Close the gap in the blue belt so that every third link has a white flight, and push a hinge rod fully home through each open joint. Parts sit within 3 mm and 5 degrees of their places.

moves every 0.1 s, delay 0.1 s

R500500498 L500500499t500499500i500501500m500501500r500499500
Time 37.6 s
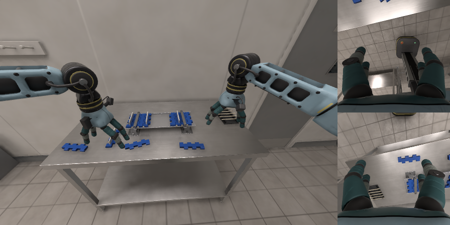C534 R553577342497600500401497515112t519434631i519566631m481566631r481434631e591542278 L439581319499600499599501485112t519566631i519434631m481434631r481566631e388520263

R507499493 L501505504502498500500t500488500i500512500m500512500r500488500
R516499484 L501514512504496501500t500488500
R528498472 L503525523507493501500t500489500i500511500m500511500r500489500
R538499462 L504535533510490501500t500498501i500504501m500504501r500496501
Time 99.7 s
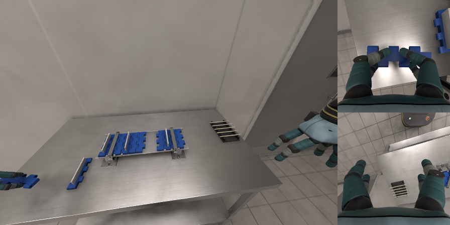C534 R593577301497600500401497515112t519434631i519566631m481566631r481434631e622552237 L340621306503590544600501491016t519519628i519487627m481458631r481542631e377582216

L559477527500520500500e492494514
L561488529500522499500e492494518
L563494529500522499500e492493521
L563498530500521499500e492492523
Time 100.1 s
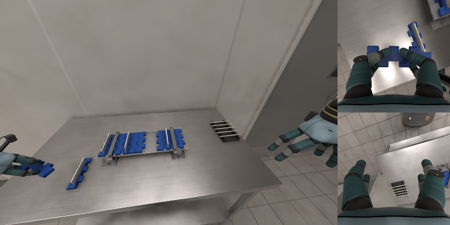C534 R593577301497600500401497515112t519434631i519566631m481566631r481434631e621551237 L358612315510590542596502472016t519519628i519487627m481458631r481542631e375580220

L564501529500520499500e491491526
L564502529500520499500e491489529
L564501529501520499500e491486534
L564500529501520499500e493482538
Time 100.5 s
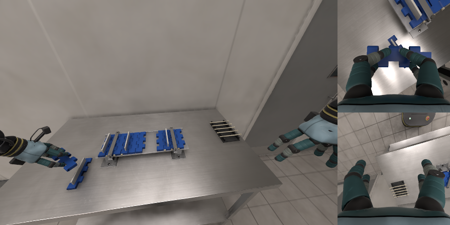C534 R593577301497600500401497515112t519434631i519566631m481566631r481434631e622552236 L377612324519590539588502453016t519519628i519487627m481459631r481542631e372577229

L564500529501520499500e494479542
L563499529501520499500
L563499530500520499500
L564497531500520499500
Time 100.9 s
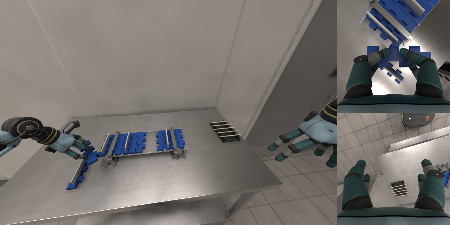C534 R593577301497600500401497515112t519434631i519566631m481566631r481434631e621551236 L401612335529590533573501432016t519519628i519487627m481459631r481542631e370569242

L565497531501520499500
L565497530501520500500e517466559
L565498530501520499500e524467560
L565498529501520499500e531470560
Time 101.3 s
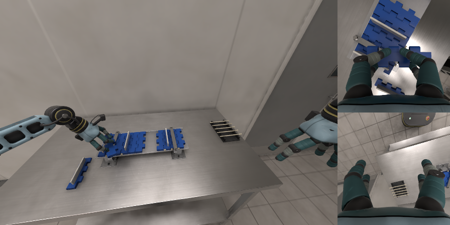C534 R593576301497600500401497515112t519434631i519566631m481566631r481434631e621551236 L423612346536590525556501417016t519519628i519487627m481459631r481542631e372559261

L565499529501521499500
L563500530501521500500
L562502530501520500500
L561505530502518499500
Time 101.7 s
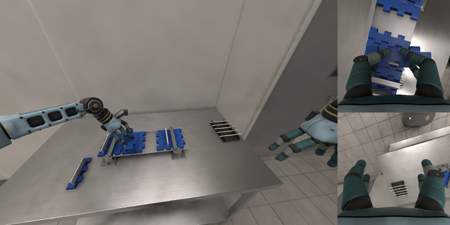C534 R593576301497600500401497515112t519434631i519566631m481566631r481434631e621551236 L444611356541590515534500406016t519519628i519487627m481459631r481542631e384549281

L558510527502516499500
L546517521501512499500
L531524514501508499500
L516528507
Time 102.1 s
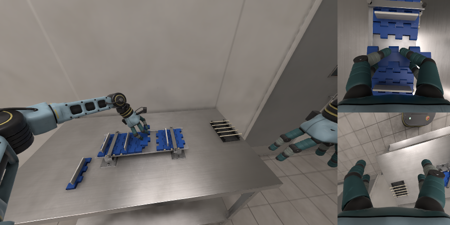C534 R593576301497600500401497515112t519434631i519566631m481566631r481434631e621551236 L463614365543590507515501401016t519519628i519487627m481459631r481542631e399550296

L505528503
L500520501
Le503502502
hold
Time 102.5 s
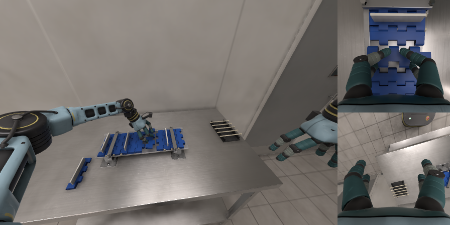C534 R593576300497600500401497515112t519434631i519566631m481566631r481434631e621551236 L467623367544590506512501401016t519519628i519487627m481459631r481542631e404554300

hold
hold
hold
hold
hold
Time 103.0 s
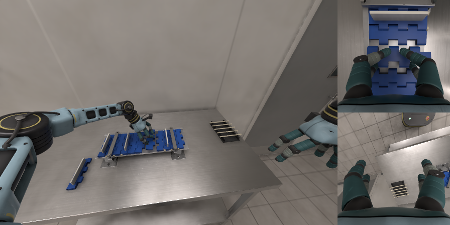C534 R593577300497600500401497515112t519434631i519566631m481566631r481434631e621552235 L467625367544590506512501401016t519519628i519487627m481459631r481542631e404555300

hold
L499499498
L498499498
hold
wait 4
